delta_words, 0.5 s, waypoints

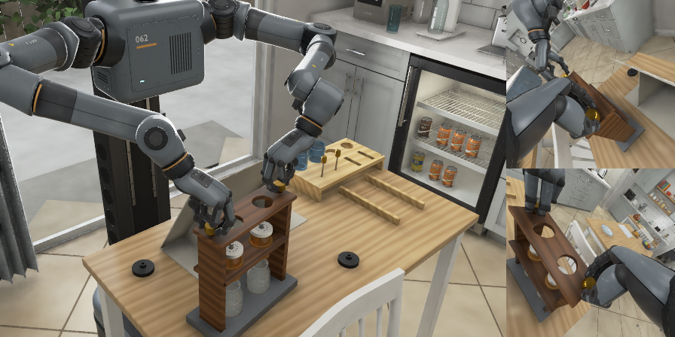R -63 631 837, 0 100 0, 96 0 -29, 22, tips 17 26 123, 25 64 124, 6 65 125, -13 42 57. L 82 632 1011, 0 100 0, 82 0 58, 21, tips 17 -27 124, 25 -64 125, 6 -64 124, -14 -43 56. Base. Camera 937, 2 51 86, 100 -3 0

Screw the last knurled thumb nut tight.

R right 1 near 2 cw 29 close 15t502516496i499494498m500491497r500499500 L right 0 tipaway 0 close 15t502475492i499513496m500513495r500500500 B500500500
